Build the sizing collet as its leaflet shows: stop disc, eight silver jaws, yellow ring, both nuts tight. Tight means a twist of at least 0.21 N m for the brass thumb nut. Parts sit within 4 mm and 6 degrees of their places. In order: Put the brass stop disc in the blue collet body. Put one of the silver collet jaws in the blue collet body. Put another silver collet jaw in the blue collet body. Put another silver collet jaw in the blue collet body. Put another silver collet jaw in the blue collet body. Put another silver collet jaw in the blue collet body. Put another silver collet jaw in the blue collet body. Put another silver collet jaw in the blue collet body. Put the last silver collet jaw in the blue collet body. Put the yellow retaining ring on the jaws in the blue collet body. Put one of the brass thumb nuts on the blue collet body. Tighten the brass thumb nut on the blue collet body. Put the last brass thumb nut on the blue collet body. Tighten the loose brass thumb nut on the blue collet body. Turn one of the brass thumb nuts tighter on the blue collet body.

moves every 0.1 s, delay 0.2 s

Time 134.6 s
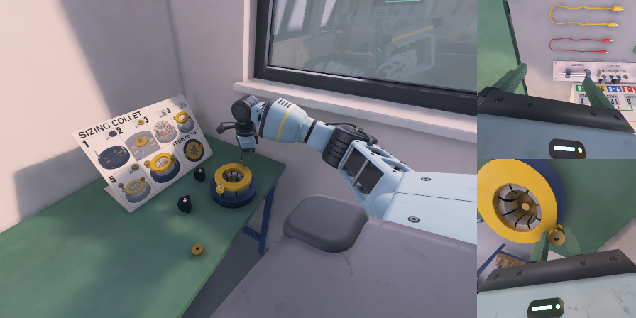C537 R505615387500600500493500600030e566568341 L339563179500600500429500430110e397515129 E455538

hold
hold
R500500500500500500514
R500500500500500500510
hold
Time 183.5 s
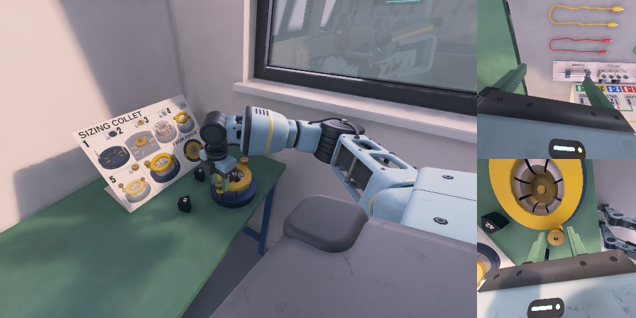C537 R483615355500600500586500450040e559564343 L339563179500600500429500430110e397515129 E455538

R500500501500445500500e501495501
R499500501500445500500
R500500500500444501500
R500500499500445501500
R500500500500445500500
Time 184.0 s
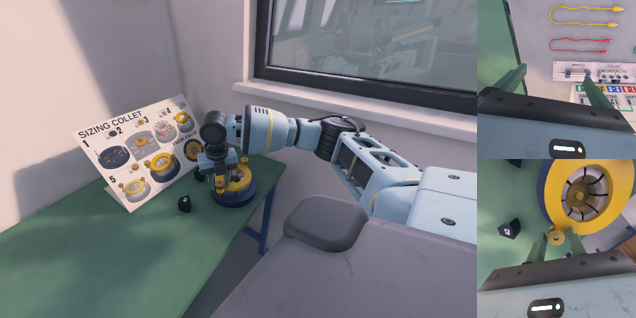C537 R483615355500600500592500539040e559562343 L339563179500600500429500430110e397515129 E455538

R499500500500448500460e499495501
R499499500500467500500
R500499500500488500500
hold
R500499500500504500500
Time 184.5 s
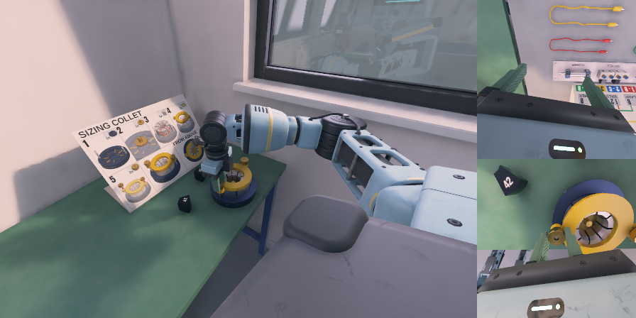C537 R483615355500600500536500593031e559561343 L339563179500600500429500430110e397515129 E455538

R500499500500523500500
R500499500500543500500
R500499500500553500500
R501499500500555500500
R501499500500555500500e500500500
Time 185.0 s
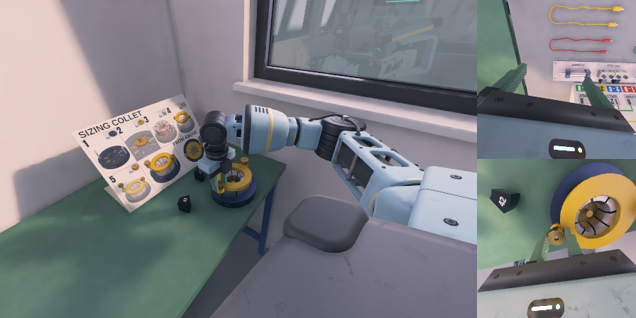C537 R483615355500600500578500562031e560562343 L339563179500600500429500430110e397515129 E455538

R501499500500555500500
R501499499500556500500
R501499499500555500500
R501499499500556500500e500501500
R501499499500556500500
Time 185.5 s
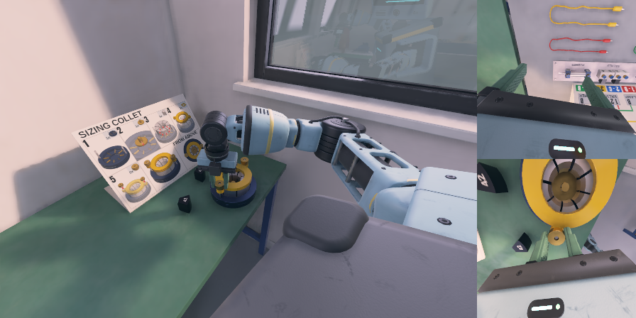C537 R483615355500600500597500475031e560563343 L339563179500600500429500430110e397515129 E455538

R501499500500555500500
R501499500500555500500
R501499500500556500500e500500500
R501499500500555500500
R501499500500555500500
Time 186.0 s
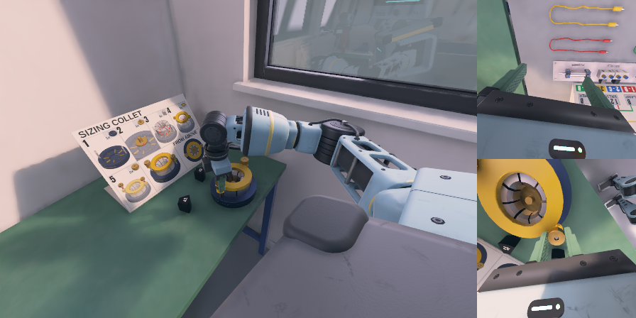C537 R483615355500600500519500402031e560564343 L339563179500600500429500430110e397515129 E455538

R501499500500555500500
R501499500500556500500
R501499499500555500500e501502499
R501499499500556500500
R501499500500556500500
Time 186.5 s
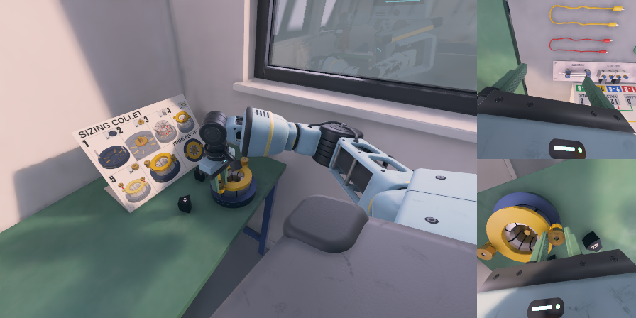C537 R483615355500600500433500426031e559566342 L339563179500600500429500430110e397515129 E455538

R501499500500556500500e501501500
R501499500500555500500
R501499500500555500500
R501499500500556500500
R501499500500556500500
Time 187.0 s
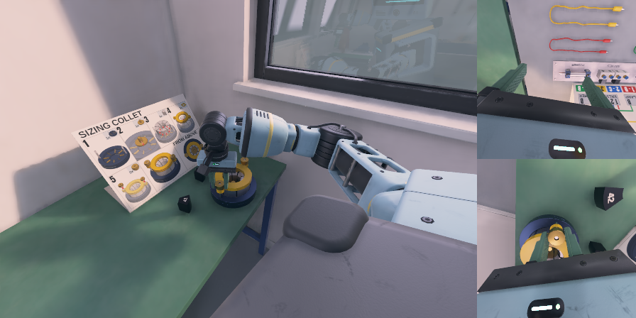C537 R483615355500600500402500519031e559567342 L339563179500600500429500430110e397515129 E455538

R501498500500555500500e502502499
R501499500500555500500
R501499500500552500500
R501499500500533500500
hold
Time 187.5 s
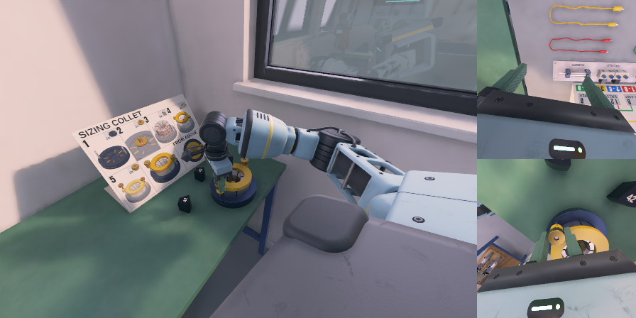C537 R483616355500600500466500594031e559570342 L339563179500600500429500430110e397515129 E455538

hold
hold
R501499500500500500515
R501499500500500500509
hold
hold
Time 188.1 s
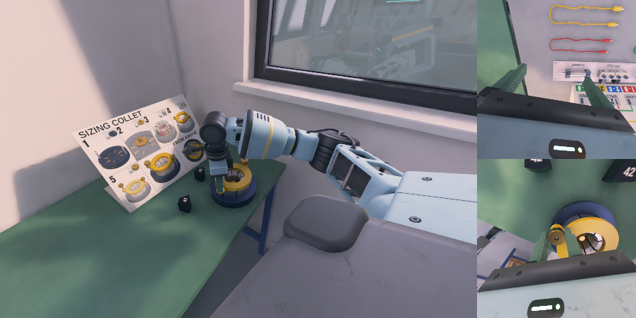C537 R483615355500600500485500599040e559571341 L339563179500600500429500430110e397515129 E455538

R500500500500487500500
R500500500500465500500e502494502
R500500500500450500500
R501500500500446500500
R501500500500445500500
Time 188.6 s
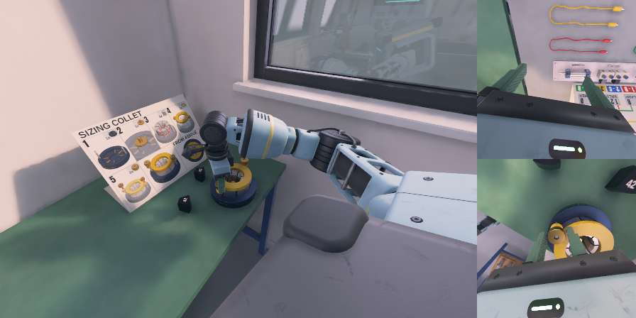C537 R484615355500600500453500588040e559569342 L339563179500600500429500430110e397515129 E455538

R500500500500445500500
R499500500500445500500e501494501
R500500500500444500500
R500499500500445500500
R500500499500445500500
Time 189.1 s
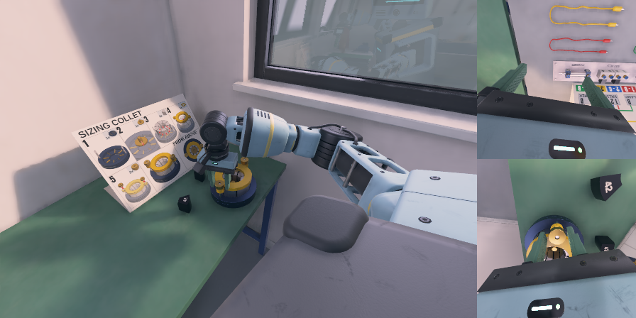C537 R484615355500600500401500516040e559568342 L339563179500600500429500430110e397515129 E455538

R500500500500444500500
R500501500500445500500e501495501
R500501500500445500500
R500500500500445500500
R500500500500445500500
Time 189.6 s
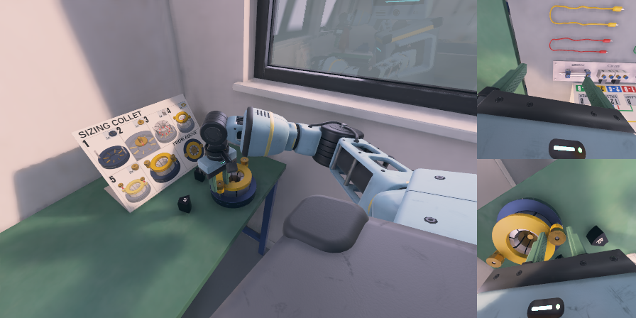C537 R483615355500600500436500424040e559566343 L339563179500600500429500430110e397515129 E455538

R500500501500445500500
R500500501500445500500e500495501
R500499500500445500500
R500499500500445500500
R500500500500445500500
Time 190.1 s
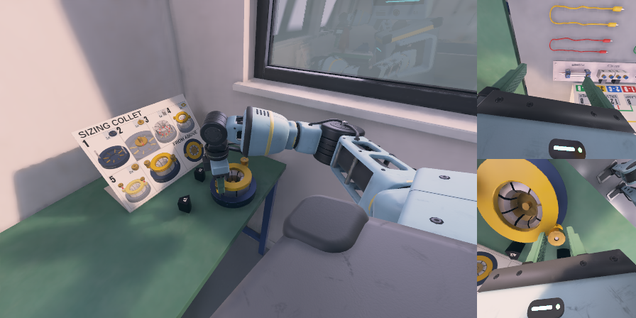C537 R483615355500600500532500405040e560564343 L339563179500600500429500430110e397515129 E455538

R500500500500445500500
R500500500501444500500e501495501
R500500500501444500500
R500499500500445500500
R500500500499445500500
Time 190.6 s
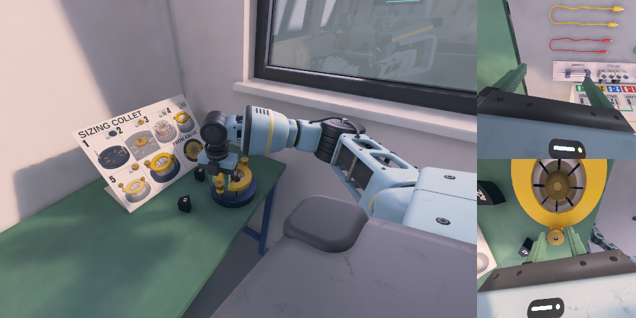C537 R484615355500600501599500489040e560562343 L339563179500600500429500430110e397515129 E455538

R500500500500445500500
R499500500500445500500e500495500
R499500500500445500500
R499500500500457501460
R500501499500479500500
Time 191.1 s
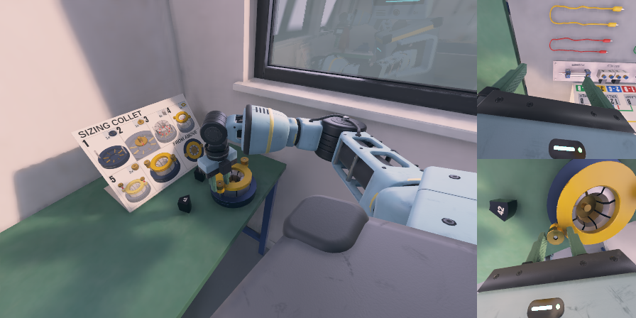C537 R483615355500600500561500579040e559561343 L339563179500600500429500430110e397515129 E455538

R500499500500495500500
hold
R500499500500512500500
R500499500500533500500
R500499500500548500500
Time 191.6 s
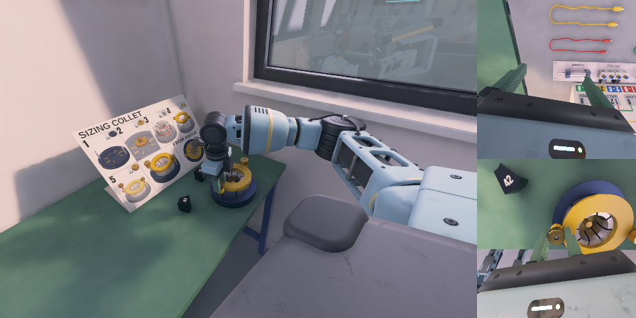C537 R483616355500600500537500593031e559562343 L339563179500600500429500430110e397515129 E455538

R500499500500553500500e500500500
R500499500500553500500
R500499500500553500500
R501499500500553500500
R501498500500553500500e501500500
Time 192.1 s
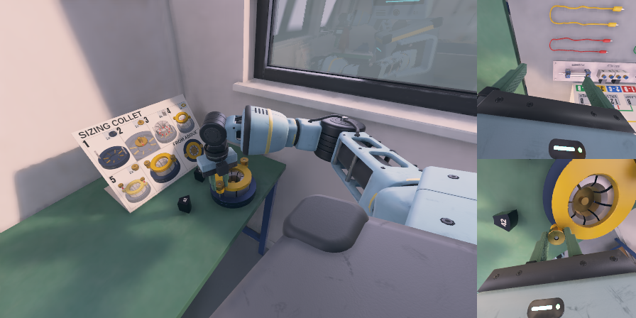C537 R483616355500600500596500529031e559563343 L339563179500600500429500430110e397515129 E455538

R501498500500553500500
R501499500500553500500
R500498500500553500500
R500498500500554500500e500500500
R501498500500553500500
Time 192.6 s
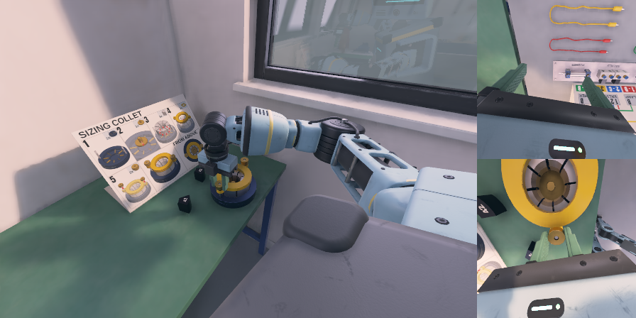C537 R483616355500600500577500436031e559564343 L339563179500600500429500430110e397515129 E455538

R501498500500553500500
R501498500500553500500
R501498500500554500500
R501498500500554500500e500500500
R501498499500553500500
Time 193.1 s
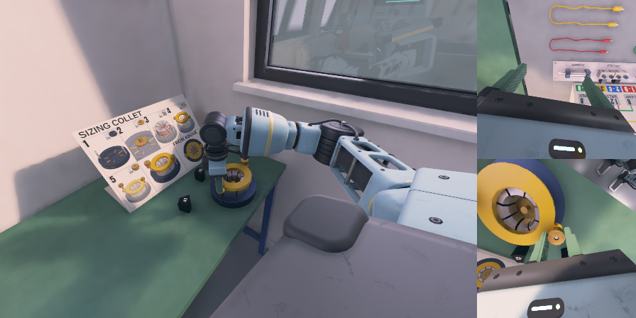C537 R483616355500600500489500401031e559566343 L339563179500600500429500430110e397515129 E455538

R501498499500553500500
R501498499500553500500
R501498499500553500500
R501498499500554500500e500500500
R500498499499548500500
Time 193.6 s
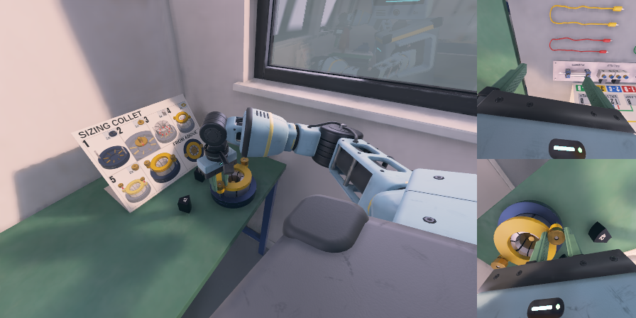C537 R483616355500600500411500454031e559568342 L339563179500600500429500430110e397515129 E455538

R500498499499539500500
R500498499500530500500
R501498499500526500500
R501498499500523500500
R500498499500520500500
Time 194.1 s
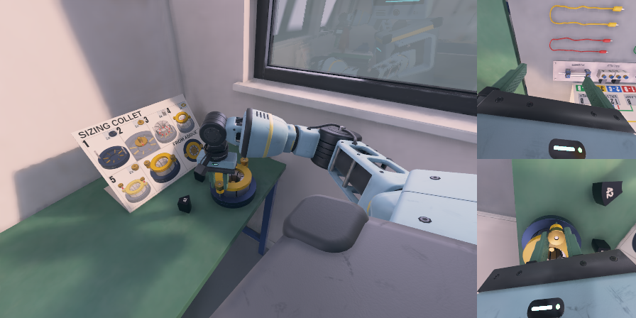C537 R483616355500600500404500526030e559568342 L339563179500600500429500430110e397515129 E455538

R500498499500515500500
hold
hold
hold
R500498500500508500500
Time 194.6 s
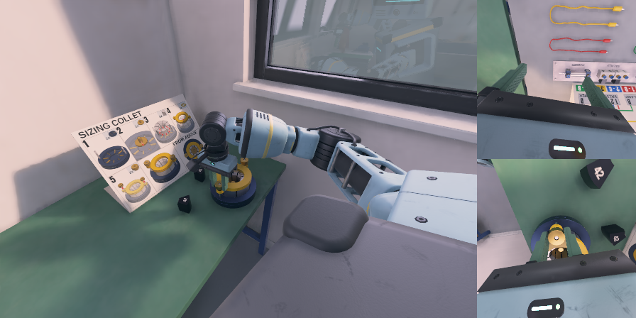C537 R483616355500600500413500550030e559569342 L339563179500600500429500430110e397515129 E455538

R500498500500515500500
R501498500500514500500
R501499500500509500500
R501499500500505500500
hold
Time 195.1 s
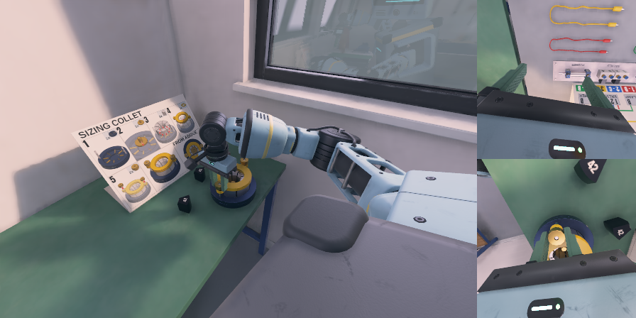C537 R483616355500600500421500562030e559570342 L339563179500600500429500430110e397515129 E455538

hold
R501499500500509500500e501497501
R501499500500516500500
R501499500500515500500
R501499500500510500500
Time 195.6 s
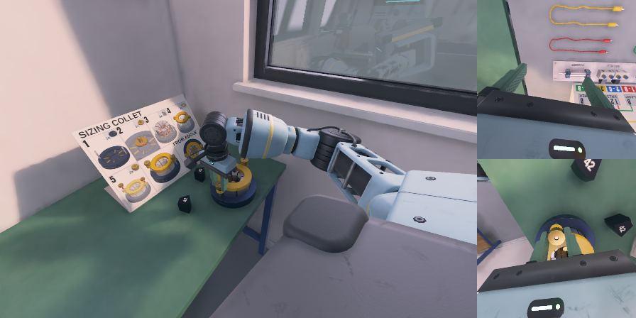C537 R483615355499600500427500568030e559569342 L339563179500600500429500430110e397515129 E455538

hold
R501499500500503499500
hold
hold
R501499499500501500514
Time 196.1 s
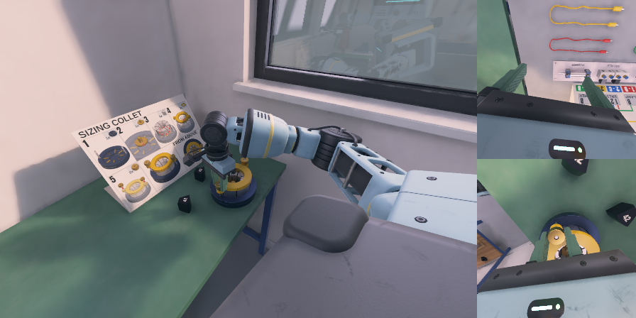C537 R483615355500600500435500576031e559569342 L339563179500600500429500430110e397515129 E455538

R501499499500501500513
hold
R499500500
hold
hold
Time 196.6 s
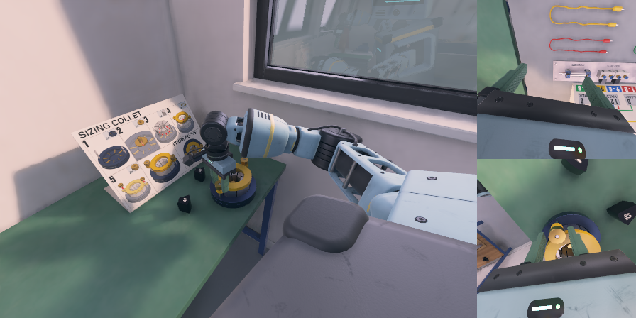C537 R484615355500600500436500577044e559569342 L339563179500600500429500430110e397515129 E455538

hold
R502488502
R503477505500498500508
R506479511500488500500
R510488517500475500500
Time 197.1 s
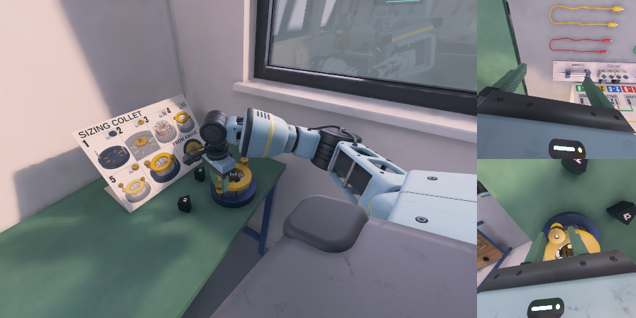C537 R484612356500600500436500576044e559567342 L339563179500600500429500430110e397515129 E455538

R515495522500467500500
R517498525500463500500
R516499527500462500500e509492500
R515500527500462500500e507492500
R516500527500462500500e507494500
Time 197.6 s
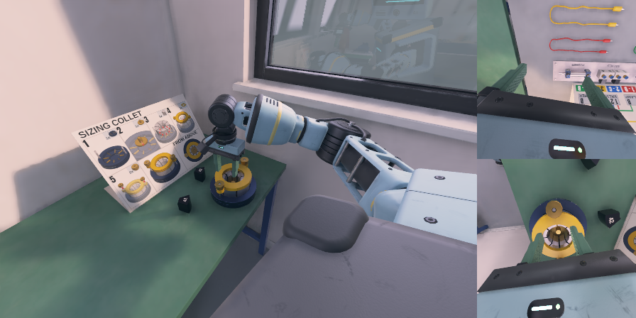C537 R491607366500600500406500534052e563564342 L339563179500600500429500430110e397515129 E455538

R518501526500461500500e507495500
R519500526501461500500
R519499526501462500500
R517500523500467500500
R514499519500473500500
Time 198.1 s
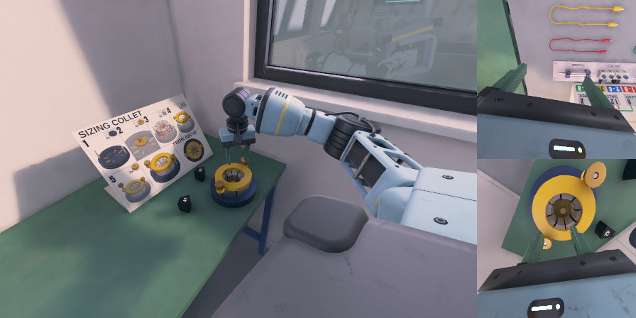C537 R499607379500600500404500471052e566561342 L339563179500600500429500430110e397515129 E455538

R508499511501484500500
R503499504
hold
hold
hold
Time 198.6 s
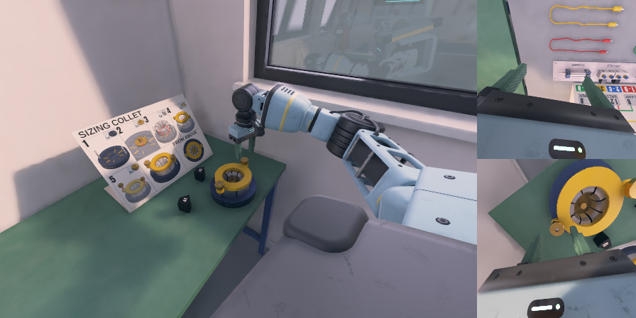C537 R505607387500600500423500436052e568560342 L339563179500600500429500430110e397515129 E455538

R500510500
R501519500
R500521499
R499517499
R499510499
hold
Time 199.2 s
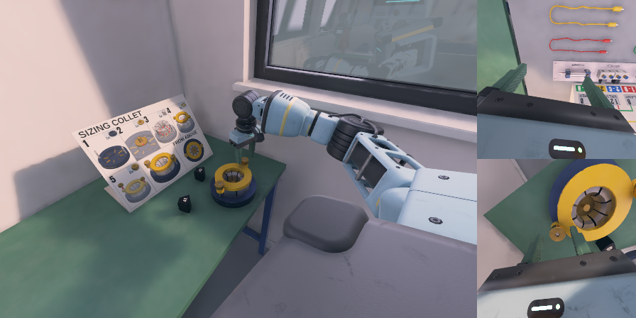C537 R505614387500600500423500436052e568563342 L339563179500600500429500430110e397515129 E455538

hold
R501500500500500500460
R501500500500500500460
R500500500500500500460
R500500500500500500468
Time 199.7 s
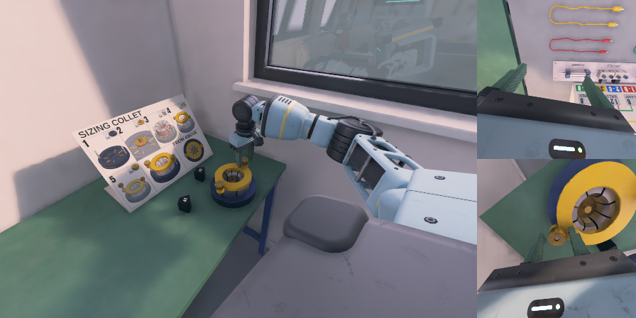C537 R505615387500600500423500436032e568563342 L339563179500600500429500430110e397515129 E455538

R500500500500504500500
R500499500500522500500
R500499501500543500500e499499500
R500499501500553500500
R500499501500555500500
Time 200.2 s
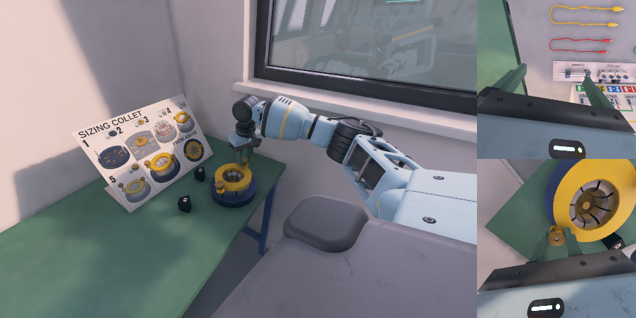C537 R505616387500600500407500464031e568564342 L339563179500600500429500430110e397515129 E455538

R501499501500555500500
R501498501500553500500e501499500
R502498501500545500500
R502498501500536500500
R502498500500529500500
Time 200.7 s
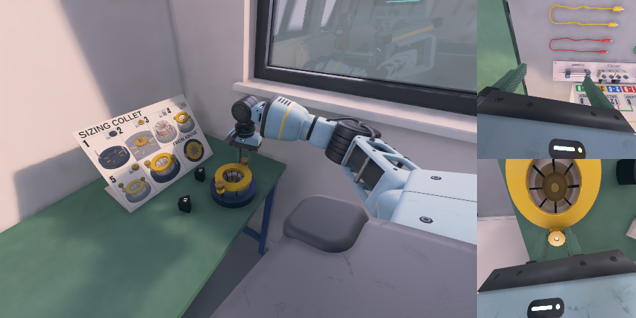C537 R505616387500600500413500548031e568564341 L339563179500600500429500430110e397515129 E455538

R501498500500525500500
R501498499499522500500
R501498499500519500500
R502498500500512499500
hold
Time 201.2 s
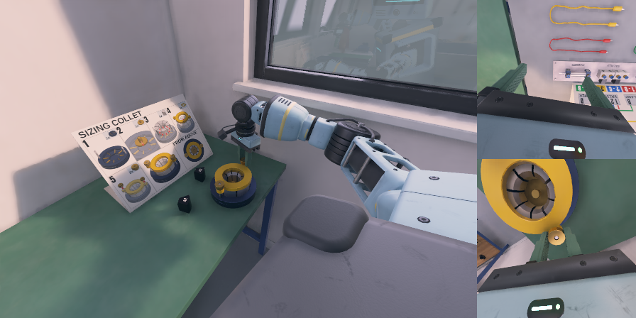C537 R505615387499600500444500583030e567565341 L339563179500600500429500430110e397515129 E455538

hold
hold
R501499499500508500500
R501499500500515500500
R501499499500514500500
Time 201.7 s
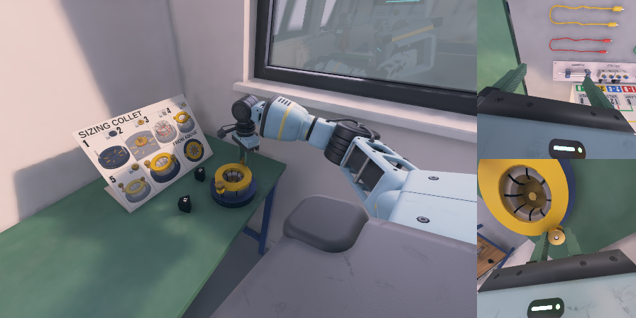C537 R505615387500600500453500588030e567565341 L339563179500600500429500430110e397515129 E455538

R502498499500509500500
R501498499499505500500
hold
hold
hold
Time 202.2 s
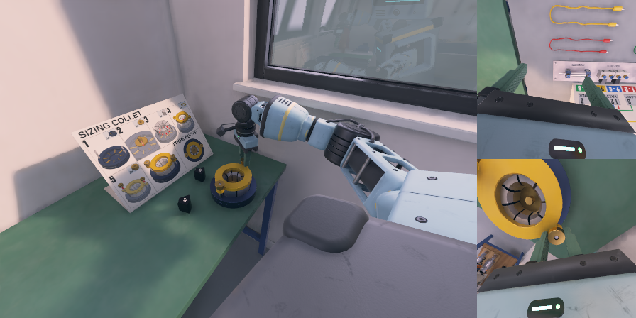C537 R505615387500600500465500594030e567566341 L339563179500600500429500430110e397515129 E455538

R501498499500509500500
R501498500500515500500
R501499500500514499500
R501499500500510499500
R501499499500506500500
hold
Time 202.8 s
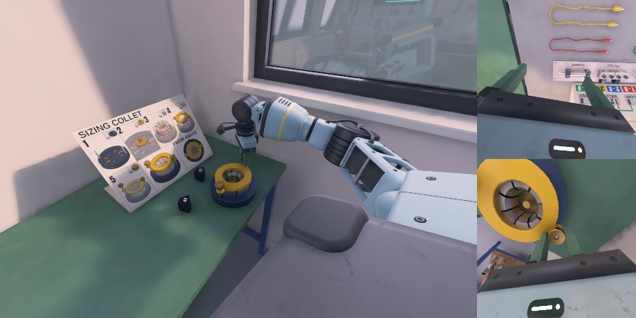C537 R505615387500600500479500598031e567566341 L339563179500600500429500430110e397515129 E455538

hold
R500499499500508500500e500497501
R500499499499515500500
R500499499499514500500
R500499499500509500500
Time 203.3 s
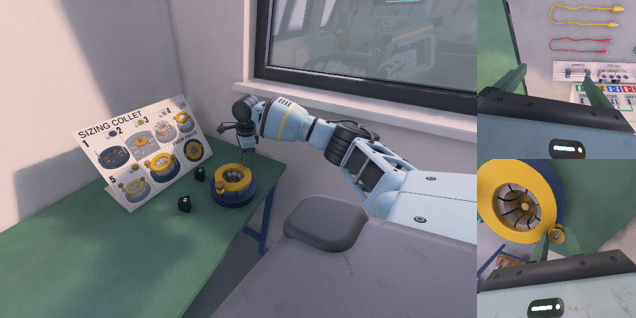C537 R505615387500600500489500599031e567565341 L339563179500600500429500430110e397515129 E455538

hold
hold
R500500499500501500515
R500500499500501500513
hold
hold
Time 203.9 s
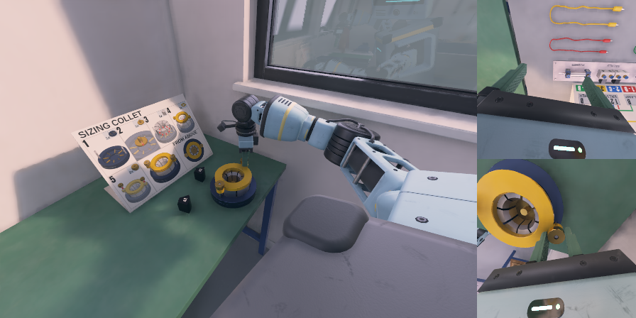C537 R505615387500600500500500600031e567566341 L339563179500600500429500430110e397515129 E455538

hold
hold
R500500500
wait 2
R500486501
R503472501500500500526
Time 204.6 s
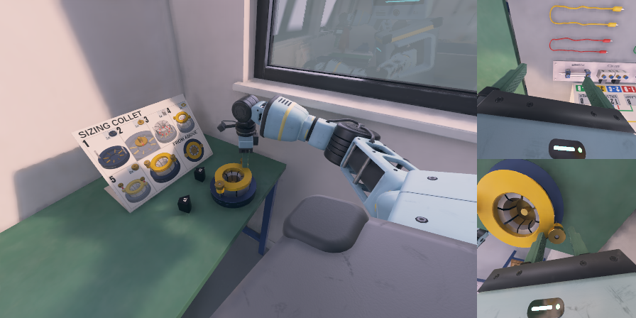C537 R505615387500600500501500600044e567566341 L339563179500600500429500430110e397515129 E455538

R516464501
R531464500
R539465501
R538469501
R530477500
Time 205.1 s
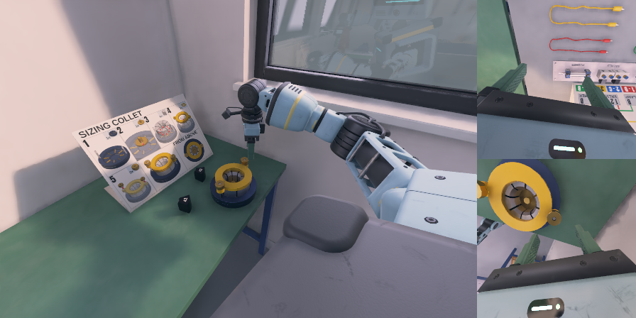C537 R512602387500600500501500600070e572561341 L339563179500600500429500430110e397515129 E455538

R523484499
R512492499
R504497500
hold
hold
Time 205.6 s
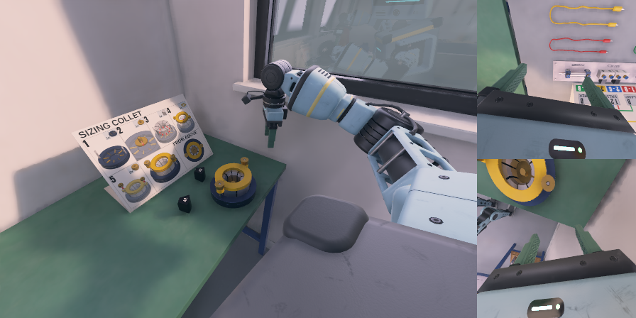C537 R526590387500600500501500600070e582556338 L339563179500600500429500430110e397515129 E455538

R500500500
hold
hold
hold
hold
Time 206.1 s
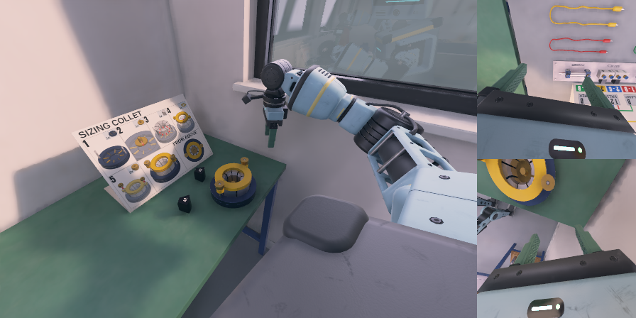C537 R526590387500600500501500600070e582556338 L339563179500600500429500430110e397515129 E455538

hold
hold
hold
hold
hold
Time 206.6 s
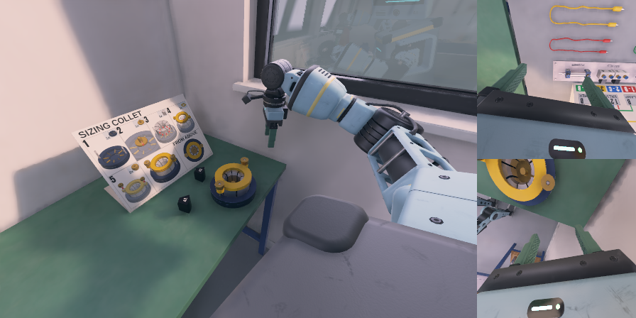C537 R526590387500600500501500600070e582556338 L339563179500600500429500430110e397515129 E455538

done
